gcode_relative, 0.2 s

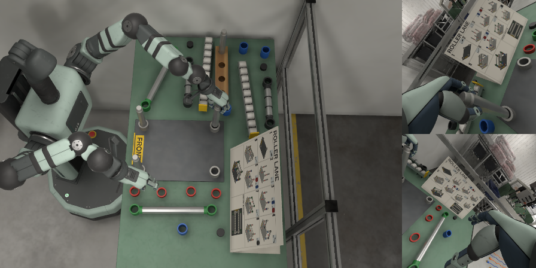R 477 -218 353, 0 0 -100, 100 0 0, 81, tips 13 -11 103, 20 89 104, 5 89 105, -9 33 55. L 634 171 206, 0 0 -100, -100 9 0, 21, tips 13 -22 105, 20 -56 106, 5 -54 105, -9 -36 47. Base. Camera 739 -514 1656, -9 36 -93, 96 28 2

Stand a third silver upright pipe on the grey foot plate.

T2 G91 G1 X-0.1 Y-0.7 Z-4.8 A0.0 B0.0 C0.0 S6.2
